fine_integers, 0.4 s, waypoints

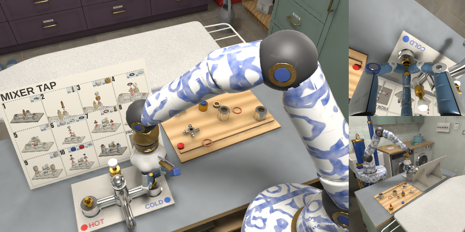R 364 339 80, 0 0 -100, 2 100 0, 6, tips 0 -11 132, 9 5 131, -10 5 132. Base. Camera -121 432 853, 64 -22 -73, -35 -94 -3
36362,33944,7957,-277,-31409,-28,597,0,-1134,13167,945,513,13146,-969,492,13173,0,0,0

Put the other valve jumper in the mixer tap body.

36423,33874,7245,-276,-31409,-25,0,0,68,12309,-488,-549,11843,715,-309,11777,4,-4,0
